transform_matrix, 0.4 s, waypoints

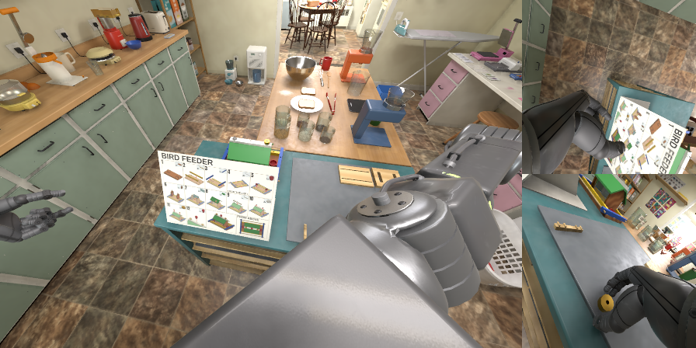R 73 -430 22, 0 0 -100, 94 -35 0, 40, tips 13 13 105, 20 65 105, 5 66 105, -8 34 55, -18 33 50. L 504 201 355, 22 -89 -40, 2 -41 91, 25, tips 13 -13 105, 13 -66 106, 6 -37 62, -8 -34 56, -18 -33 50. Base. Head -35 52. Camera 113 -44 686, 50 -35 -79, -57 -82 0
right matrix: 0.352 0.936 0.001 0.073 0.936 -0.352 -0.001 -0.430 0.000 0.001 -1.000 0.022; gripper: 0.040; thumb: 0.013 0.013 0.105; index: 0.020 0.065 0.105; middle: 0.005 0.066 0.105; ring: -0.008 0.034 0.055; little: -0.018 0.033 0.050
left matrix: 0.975 0.016 0.221 0.504 0.208 -0.406 -0.890 0.201 0.075 0.914 -0.400 0.355; gripper: 0.025; thumb: 0.013 -0.013 0.105; index: 0.013 -0.066 0.106; middle: 0.006 -0.037 0.062; ring: -0.008 -0.034 0.056; little: -0.018 -0.033 0.050
base: 0.000 0.000 0.000
head: -0.611 0.906

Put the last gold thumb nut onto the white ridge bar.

right gripper: 0.025; thumb: 0.013 0.022 0.105; index: 0.020 0.057 0.105; middle: 0.005 0.057 0.105; ring: -0.008 0.034 0.054
left matrix: 0.975 0.016 0.221 0.505 0.208 -0.407 -0.890 0.202 0.075 0.913 -0.400 0.355; gripper: 0.024; middle: 0.005 -0.037 0.062; ring: -0.008 -0.034 0.055
head: -0.608 0.907
